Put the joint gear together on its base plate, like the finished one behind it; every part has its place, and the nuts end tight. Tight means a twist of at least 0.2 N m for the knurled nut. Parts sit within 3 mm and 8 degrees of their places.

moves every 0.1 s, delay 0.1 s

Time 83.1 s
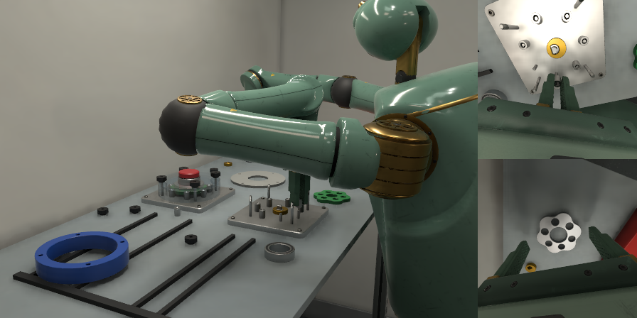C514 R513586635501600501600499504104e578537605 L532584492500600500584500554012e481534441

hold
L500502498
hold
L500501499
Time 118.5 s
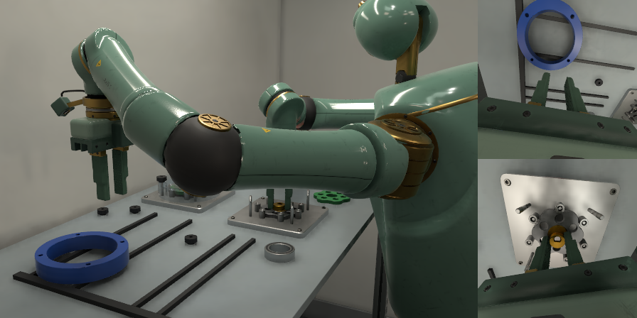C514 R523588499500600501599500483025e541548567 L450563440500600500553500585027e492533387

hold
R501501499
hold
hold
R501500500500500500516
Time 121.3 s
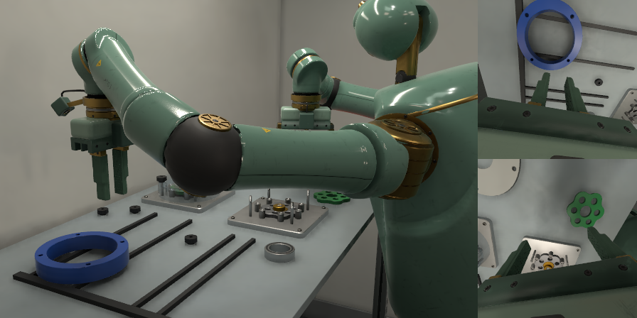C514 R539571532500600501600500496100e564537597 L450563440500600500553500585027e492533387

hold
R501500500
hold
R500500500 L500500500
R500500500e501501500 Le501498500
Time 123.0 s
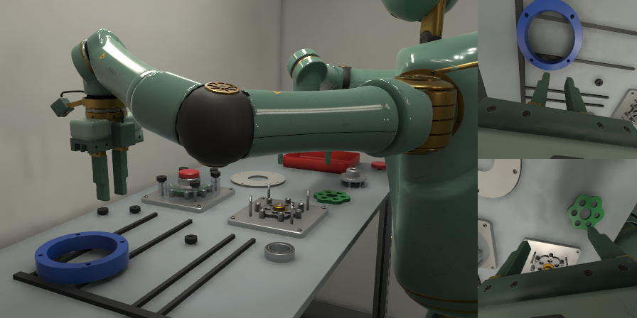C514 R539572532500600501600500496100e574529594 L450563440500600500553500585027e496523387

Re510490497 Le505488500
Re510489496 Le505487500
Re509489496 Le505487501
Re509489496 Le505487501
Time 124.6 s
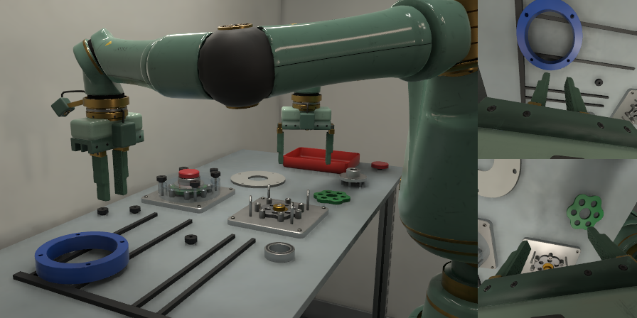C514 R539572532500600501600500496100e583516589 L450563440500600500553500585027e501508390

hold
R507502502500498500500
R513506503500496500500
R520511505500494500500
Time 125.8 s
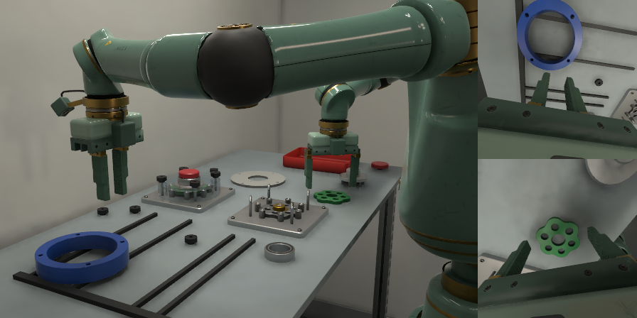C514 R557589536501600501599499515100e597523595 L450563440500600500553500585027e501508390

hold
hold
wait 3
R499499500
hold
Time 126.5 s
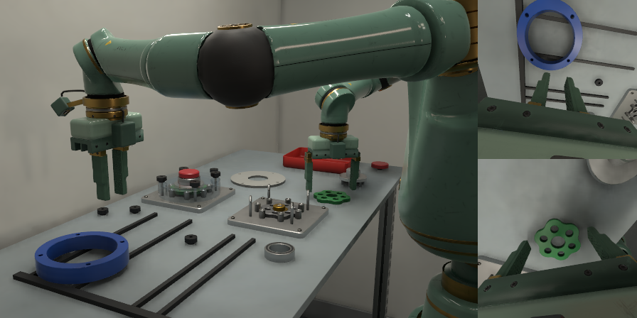C514 R557590536500600501599499515100e597524595 L450563440500600500553500585027e501508390

hold
hold
R500502500
R500505500
R500507500
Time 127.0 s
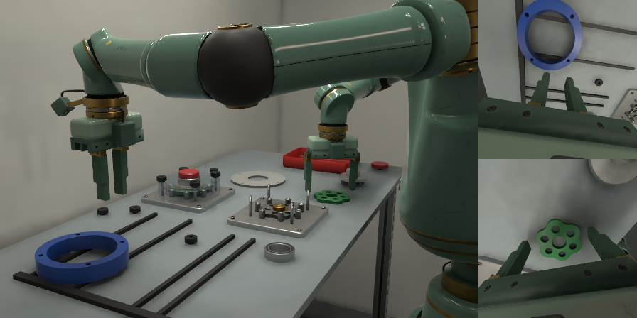C514 R556591536500600501599499515100e597524595 L450563440500600500553500585027e501508390

R500508500
R500507500
R500505500
hold
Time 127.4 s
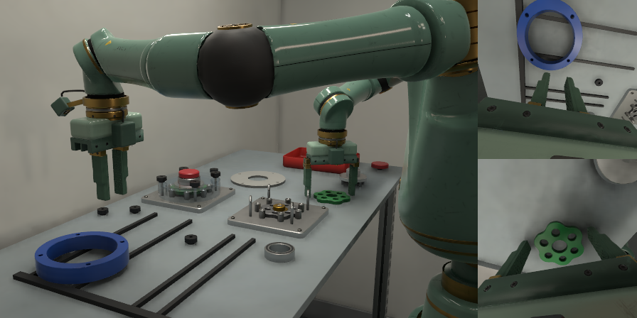C514 R556594536501600501599499515100e597526594 L450563440500600500553500585027e501508390

hold
R501500501500500500460
R501500501500500500460
R501500500500500500460
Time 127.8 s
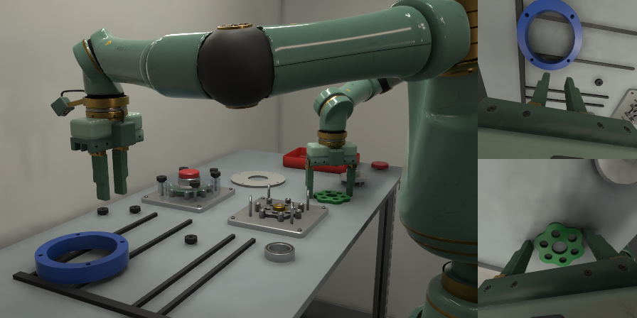C514 R556594537500600501599499515081e598526594 L450563440500600500553500585027e501508390

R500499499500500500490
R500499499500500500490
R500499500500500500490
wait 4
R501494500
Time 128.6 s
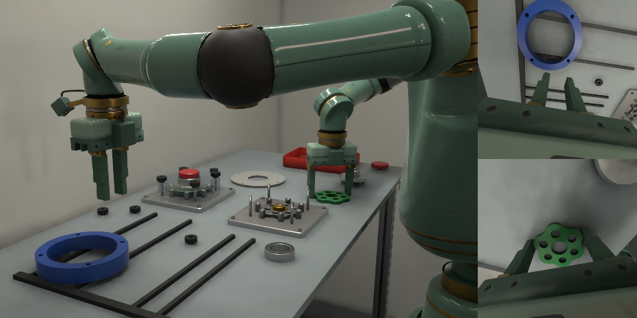C514 R556594537501600501599499515081e597526594 L450563440500600500553500585027e501508390

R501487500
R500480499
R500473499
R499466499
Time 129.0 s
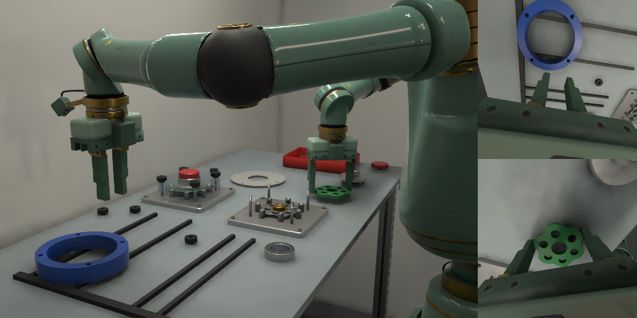C514 R556588537501600501599499515081e597522595 L450563440500600500553500585027e501508390

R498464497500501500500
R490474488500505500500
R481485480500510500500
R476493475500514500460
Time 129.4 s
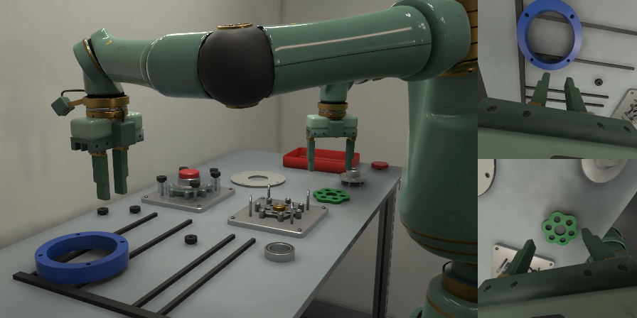C514 R553575533500600501600500510071e590517593 L450563440500600500553500585027e501508390

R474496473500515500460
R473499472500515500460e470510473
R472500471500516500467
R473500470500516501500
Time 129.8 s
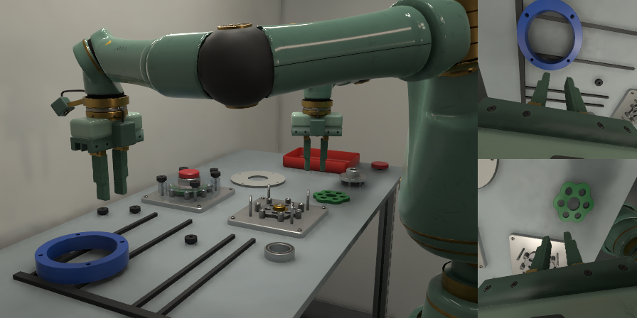C514 R542574521501600501599499487010e577520582 L450563440500600500553500585027e501508390

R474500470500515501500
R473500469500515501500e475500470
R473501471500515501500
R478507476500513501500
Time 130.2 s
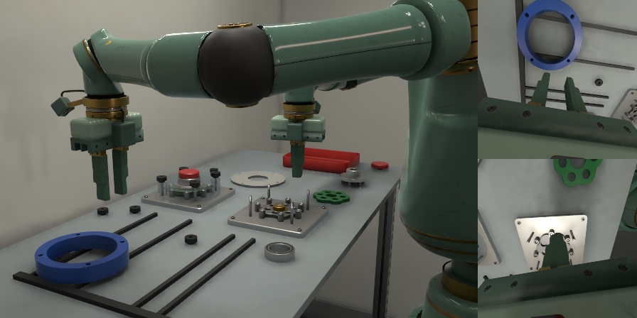C514 R530574508501600501594499465000e566521569 L450563440500600500553500585027e501508390

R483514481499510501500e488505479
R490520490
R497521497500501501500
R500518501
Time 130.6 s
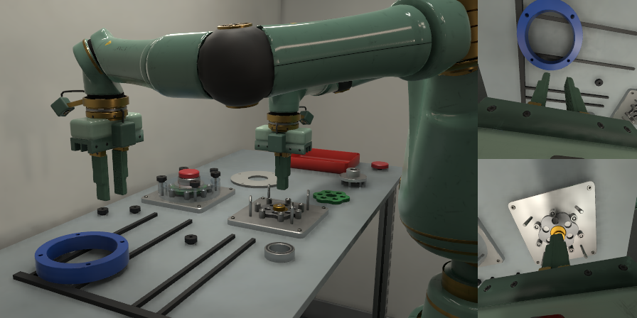C514 R524581502501600501589499454000e563524562 L450563440500600500553500585027e501508390

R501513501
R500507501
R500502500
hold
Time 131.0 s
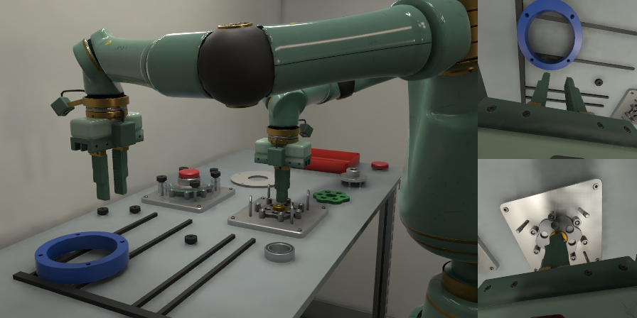C514 R524585502501600501589500454000e564526562 L450563440500600500553500585027e501508390

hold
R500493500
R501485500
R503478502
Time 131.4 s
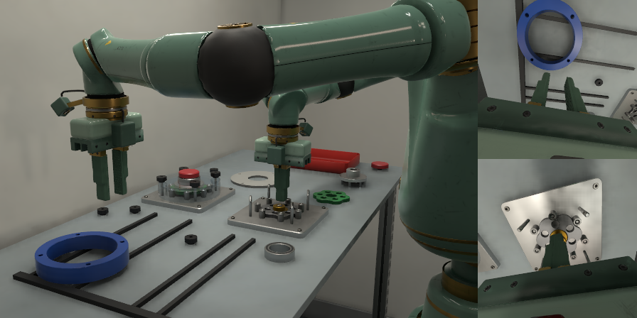C514 R524582502500600501589500454000e563524562 L450563440500600500553500585027e501508390

R508476506 L501499500
R518482516
R528492525500499500500
R534498530500498499500
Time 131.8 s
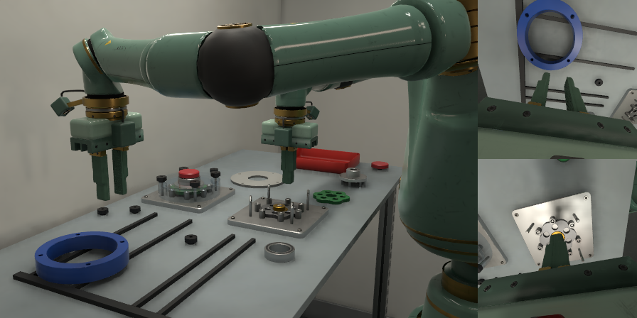C514 R531575508500600501589500455000e567520571 L450563440500600500553500585027e501508390

R536499532500498499540
R534500532500498499540
R534500533500498499540
R534500532500499499540
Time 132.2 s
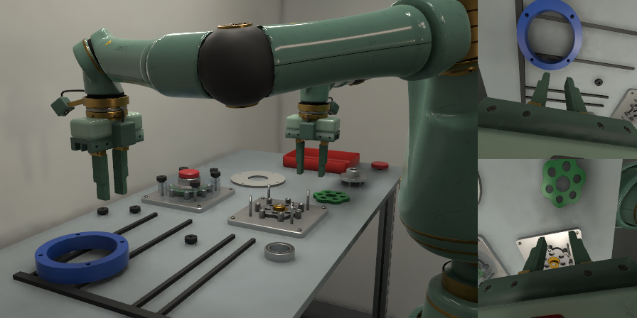C514 R545575522500600500590500457049e580519586 L450563440500600500553500585027e501508390

R533503530500499499540
R525515522500499499527
R516526513
R507529506
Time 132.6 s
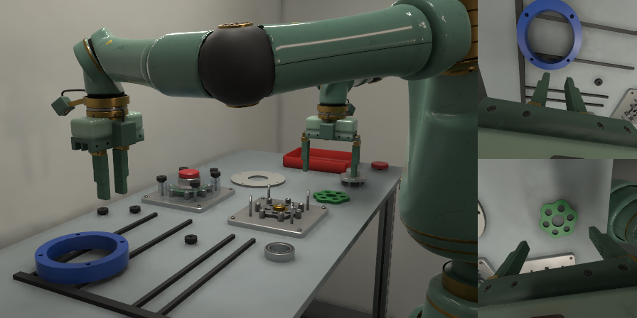C514 R555581532501600500591500458104e593520594 L450563440500600500553500585027e501508390

R503526502
R501519500
R500514499
R500507499
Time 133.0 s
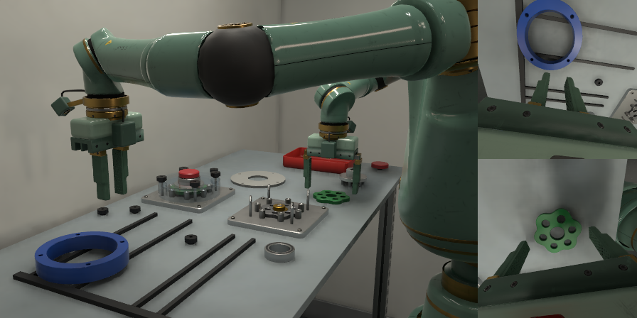C514 R556590532501600500591499458104e594525593 L450563440500600500553500585027e501508390

hold
hold
R501500499
R501501499500499501500
R501503499
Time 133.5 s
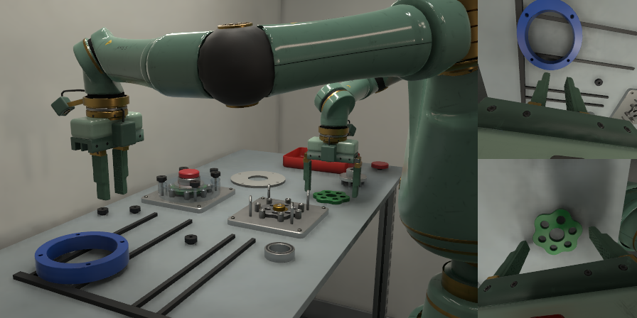C514 R556591532500600500591500459104e594525593 L450563440500600500553500585027e501508390

R500504499
R500505499
R501505499
R501504500
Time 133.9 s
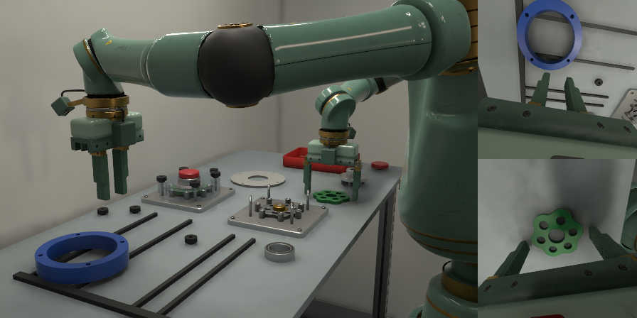C514 R556593532500600500591500459104e594526592 L450563440500600500553500585027e501508390

R501503500
R500502500
R500501500
hold
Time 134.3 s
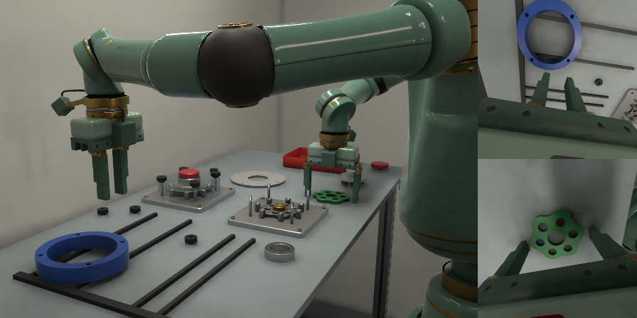C514 R556594532500600500591500459104e594527592 L450563440500600500553500585027e501508390

hold
R500500500
R500501499500500500460
R500501499500500500460
R500500500500500500460
R500501500500500500490
R500501500500500500490
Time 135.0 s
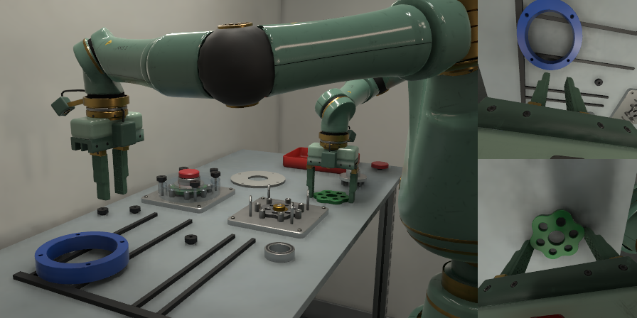C514 R556594532500600501591500459088e594527592 L450563440500600500553500585027e501508390

R501501500500500500490
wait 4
R501500500
R501499500
R501498500
R500496500
R500495500
R500494500
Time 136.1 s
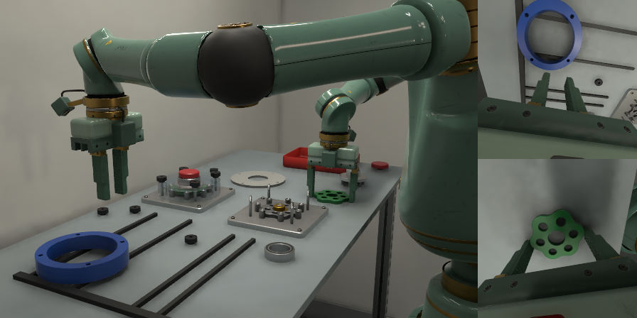C514 R556593532500600500591500459088e594526592 L450563440500600500553500585027e501508390

R500495500
R500495500
R501495499
hold
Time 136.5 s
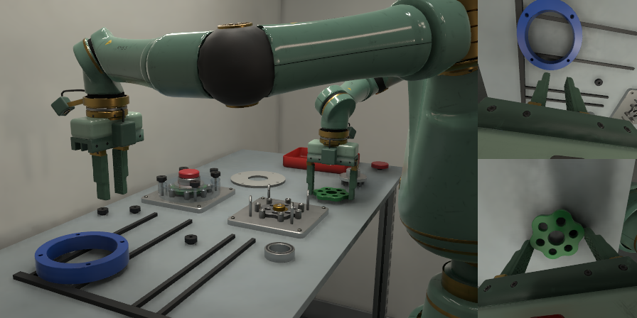C514 R556592532500600500591500459088e594525592 L450563440500600500553500585027e501508390

R500498500
hold
hold
hold
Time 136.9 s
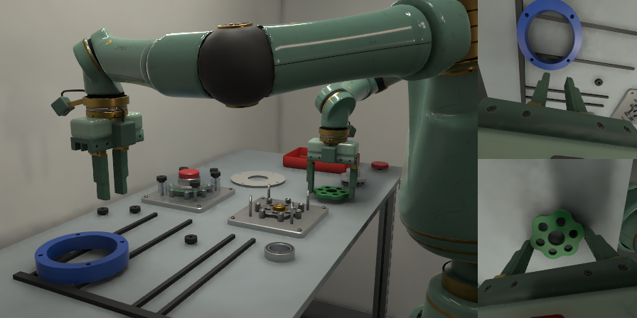C514 R556591532500600500591500459088e594525592 L450563440500600500553500585027e501508390

R501494499
R501489499
R501484500
R500479500e499493502
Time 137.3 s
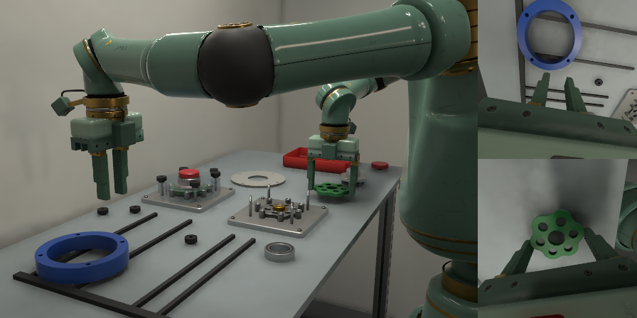C514 R556587531500600500591500459088e593523593 L450563440500600500553500585027e501508390

R501473500
R500471498500499500500
R493474493500497500500
R486480486500495500500
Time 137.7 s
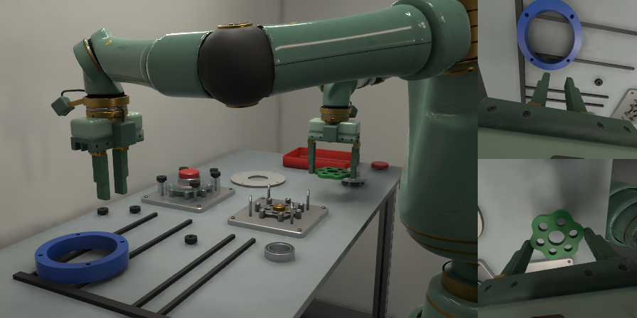C514 R555576530500600500592500461088e591518593 L450563440500600500553500585027e501508390

R481488481500494499500
R478495479500493500500
R478499478500492501500
R479500478500492501500
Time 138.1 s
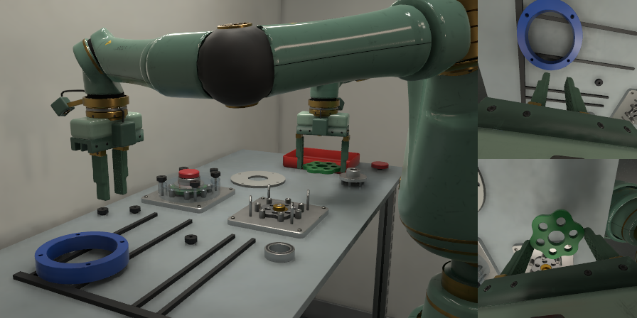C514 R546574522501600500596500471088e579517586 L450563440500600500553500585027e501508390

R479500477500492500500
R478499477500492500500
R477499477500493501500
R478498477500493501500
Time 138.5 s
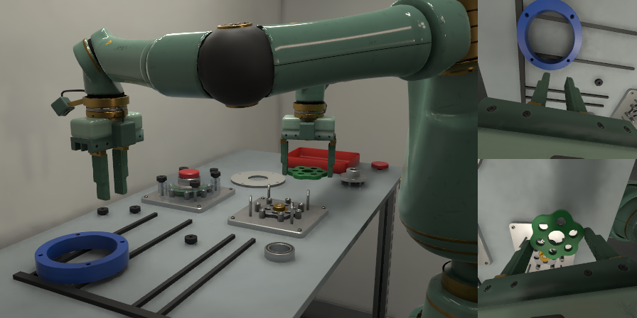C514 R537574512501600501598499482088e569516576 L450563440500600500553500585027e501508390

R478498477500492500500
R478499477500492500500
R478500478500492501500e485502475
R479502480500492501500
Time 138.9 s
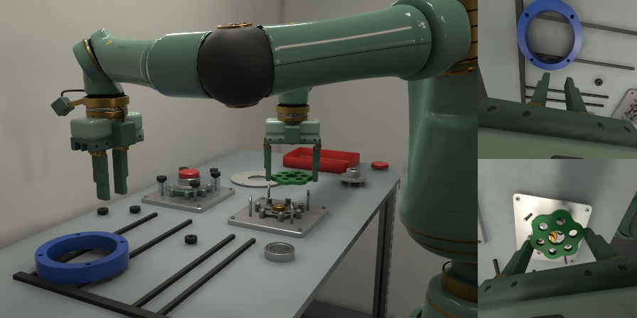C514 R527574502501600501600499494088e562515565 L450563440500600500553500585027e501508390

R485510484500494501500
R491517490
R496519496
R499517499
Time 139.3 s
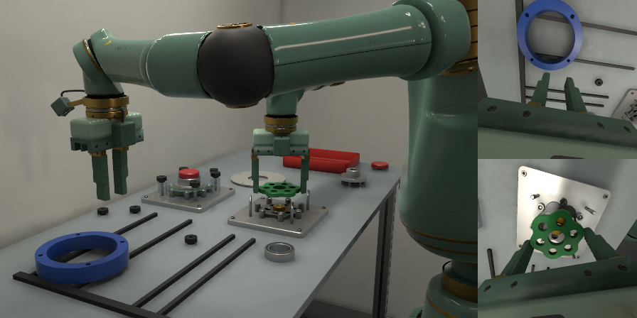C514 R522581497500600501600500499088e559518558 L450563440500600500553500585027e501508390

R500513500
R501508500500499500500
R501504500
hold
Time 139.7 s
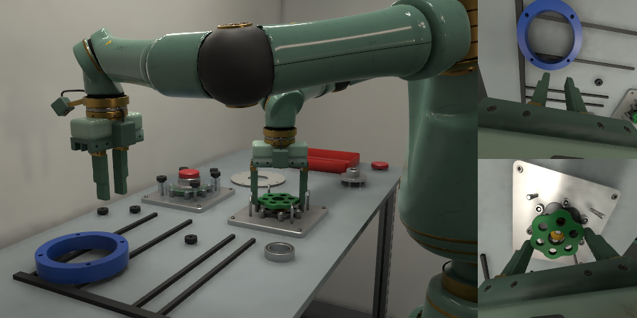C514 R522585497500600501600500500088e560521558 L450563440500600500553500585027e501508390

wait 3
R501499500500501500500
R502500500
hold
hold
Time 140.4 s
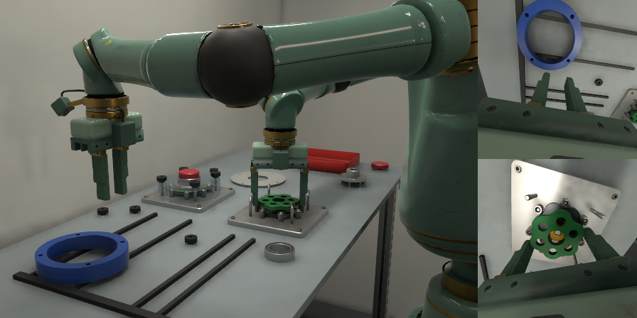C514 R522586497501600501600499499088e560521558 L450563440500600500553500585027e501508390

R501499500
hold
hold
R501499500
hold
R501499500
R501499500
hold
R501499500
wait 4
R500500499
hold
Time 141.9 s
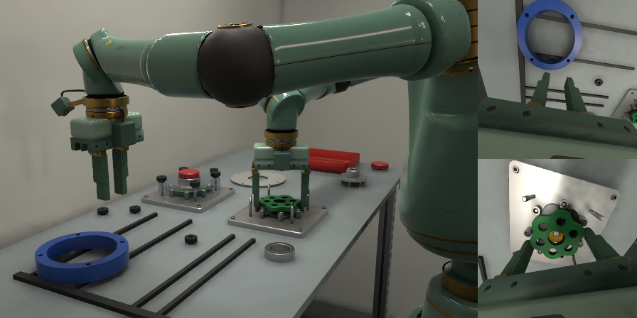C514 R523586497501600501600499499088e560522558 L450563440500600500553500585027e501508390

R501501500
R501501500
hold
R501501500
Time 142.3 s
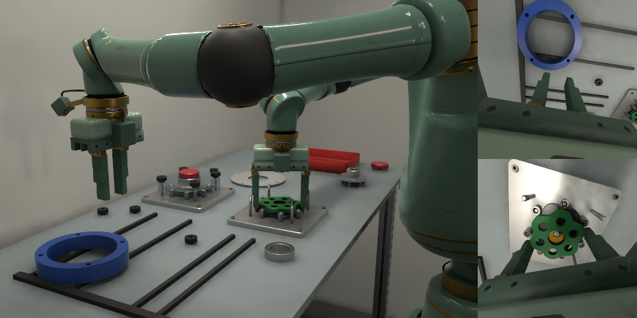C514 R523587497500600501600500499088e560522558 L450563440500600500553500585027e501508390

hold
hold
R501499500
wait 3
R501499500
R501500500
R501501500
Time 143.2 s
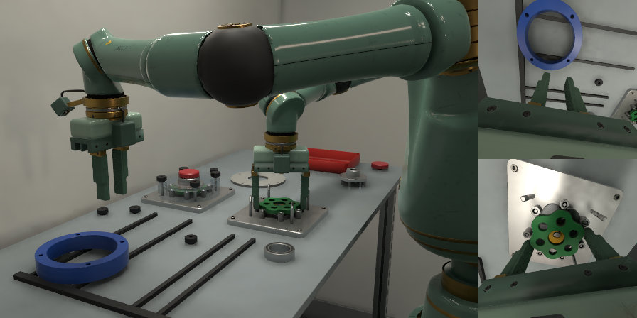C514 R523588497500600501600500499088e560522558 L450563440500600500553500585027e501508390

R500501499
hold
R501500499
R501501499
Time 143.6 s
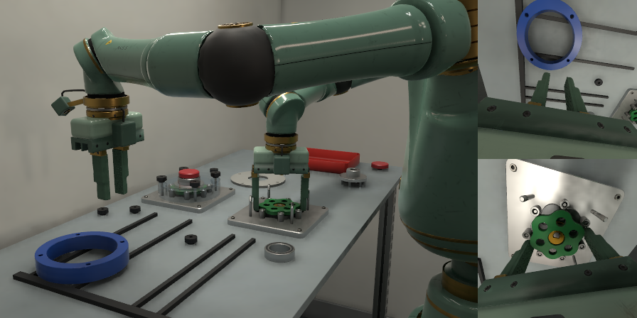C514 R523588497500600501600500499088e560523558 L450563440500600500553500585027e501508390

hold
hold
hold
R501500500500500500514
R501500501500500500505
